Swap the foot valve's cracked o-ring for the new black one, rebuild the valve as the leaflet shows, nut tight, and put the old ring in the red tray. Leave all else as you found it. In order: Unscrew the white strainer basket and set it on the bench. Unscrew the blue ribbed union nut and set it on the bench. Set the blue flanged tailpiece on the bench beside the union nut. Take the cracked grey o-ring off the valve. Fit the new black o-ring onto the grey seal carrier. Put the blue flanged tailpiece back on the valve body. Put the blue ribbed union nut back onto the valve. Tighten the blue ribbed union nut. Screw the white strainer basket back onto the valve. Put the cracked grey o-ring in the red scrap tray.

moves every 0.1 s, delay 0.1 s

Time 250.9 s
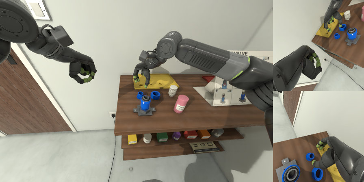C538 R508564353499600500436499577051t515514624i524580625m506580625r490540566l478539559e589530295 L454550327500600499463499407000t517460606i519449607m507456567r490458559l479459554e391544267 E492522

R501518504
R501519502e501506502
R501518501
R501513501
hold
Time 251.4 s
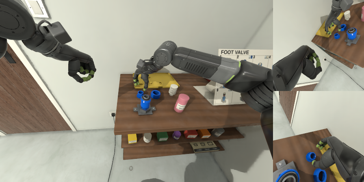C538 R508572354499600500437500577051t515514624i524580625m506580625r490540566l478539559e589532294 L454549326500600499463499407000t517460606i519449607m507456567r490458559l479459554e391543266 E492522

hold
R500499498
R500500499
hold
hold
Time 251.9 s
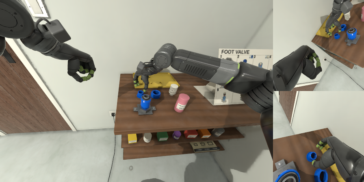C538 R508573355499600500437499577051t515514624i524580625m506580625r490540566l478539559e589532295 L454549326500600499463499407000t517460606i519449607m507456567r490458559l479459554e391543266 E492522

R501502499
R501505499
R501509499
R500510499m500499500
R500511498
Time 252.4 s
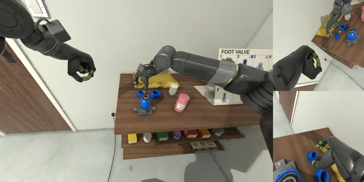C538 R508576355499600500437499577051t515514624i524580625m506580625r490540566l478539559e590534295 L454549326500600499463499407000t517460606i519449607m507456567r490458559l479459554e391543266 E492522

R501511498
R501512499
R501512499i500499500
R500511499
R500509499
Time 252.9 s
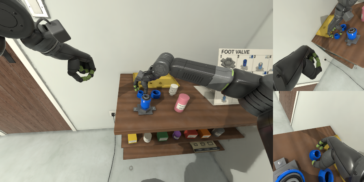C538 R508582355499600500437499577051t515514624i524580625m506580625r490540566l478539559e591537295 L454549326500600499463499407000t517460606i519449607m507456567r490458559l479459554e391543266 E492522

hold
R500501499
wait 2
Rt500505500i500495500m500495500
hold
Rt500505500i500495500m500495500
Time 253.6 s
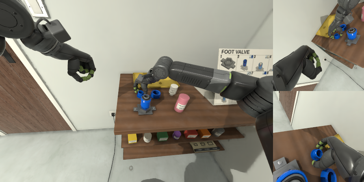C538 R508584355499600500437499577046t515516624i524577626m506577625r490540566l478539559e591538296 L454549326500600499463499407000t517460606i519449607m507456567r490458559l479459554e391543266 E492522

Rt500504500i500494500m500495500
Rt500504500i500494500m500495500
Rt500504500i500494500m500495500
Rt500504500i500494500m500495500
Rt500504500i500494500m500495500
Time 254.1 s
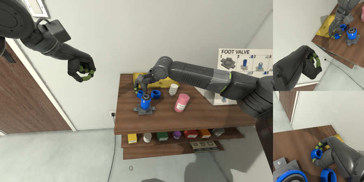C538 R508584355499600500437499577032t515522624i524568626m506570625r490540566l478539559e591538296 L454549326500600499463499407000t517460606i519449607m507456567r490458559l479459554e391543266 E492522

Rt500505500i500494500m500495500
Rt500504499i499498499m500499499
Rt501511497i499496498m500497498r500500499l501500499
Rt501517495i498494497m500494497r500500497l501500497
Rt502518495i499492497m500492497
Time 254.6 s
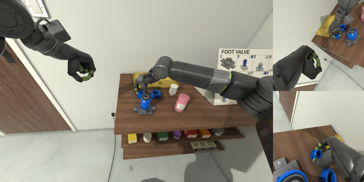C538 R508584355499600500437499577028t515524624i524566625m506568625r490540565l479539559e591538296 L454549326500600499463499407000t517460606i519449607m507456567r490458559l479459554e391543266 E492522

Ri499491498r500500497
Rt501516496r500500497l500500498
Rl501501498
Rr500500497l501501498
R500498499r500500497l500501498
